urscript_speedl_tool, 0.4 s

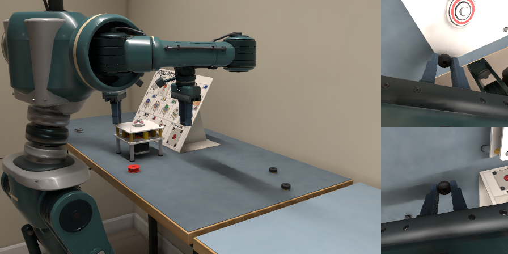R -16 308 1313, 0 100 0, -55 0 84, 23. L -262 329 1436, 1 100 -2, -12 -2 -99, 25. Base. Camera 455, 0 24 97, 100 0 0

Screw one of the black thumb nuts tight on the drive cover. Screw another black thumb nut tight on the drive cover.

speedl(in_tool([0.000, 0.000, 0.000, 0.00, 0.00, 0.00]), a=5) # right
rq_move(228) # right
speedl(in_tool([0.000, 0.000, 0.000, 0.00, 0.00, 0.01]), a=5) # left
rq_move(165) # left
set_base([0.000, 0.000, 0.000])
